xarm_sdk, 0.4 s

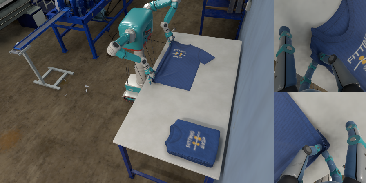R 343 -478 45, 43 -1 -90, -90 3 -43, 2, tips 0 -4 123, 76 0 122, 0 12 122, -75 0 122. L 360 147 44, 43 -1 -90, 90 -3 43, 1, tips 0 3 124, 84 0 118, 0 -11 123, -76 0 121. Base. Camera 862 -1801 1425, -32 60 -74, 92 37 -11
right.set_servo_cartesian([343.2, -477.5, 45.4, -154.6, 0.3, -91.7])
right.set_gripper_position(16)
right.move_thumb(0.0, -3.6, 123.1)
right.move_index(75.8, 0.0, 121.8)
right.move_middle(0.0, 12.2, 121.9)
right.move_ring(-75.4, 0.0, 121.7)
left.set_servo_cartesian([360.1, 146.7, 44.3, 154.5, -0.1, 88.3])
left.set_gripper_position(5)
left.move_thumb(0.0, 3.2, 123.7)
left.move_index(84.3, 0.0, 118.0)
left.move_middle(0.0, -10.8, 123.1)
left.move_ring(-75.6, 0.0, 121.4)
base.move(0.0, 0.0, 0.0)

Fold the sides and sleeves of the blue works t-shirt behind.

right.set_servo_cartesian([324.5, -476.7, 29.4, -150.9, 0.5, -91.7])
right.set_gripper_position(0)
right.move_thumb(0.0, 12.1, 112.6)
right.move_index(76.3, 0.0, 121.7)
right.move_middle(0.0, -8.8, 109.4)
right.move_ring(-76.1, 0.0, 121.7)
left.set_servo_cartesian([342.5, 147.2, 28.3, 150.6, 0.2, 88.3])
left.set_gripper_position(0)
left.move_thumb(0.0, -13.8, 112.4)
left.move_index(86.0, 0.0, 116.9)
left.move_middle(0.0, 11.8, 108.4)
left.move_ring(-75.9, 0.0, 121.5)
base.move(0.2, 0.0, 0.0)
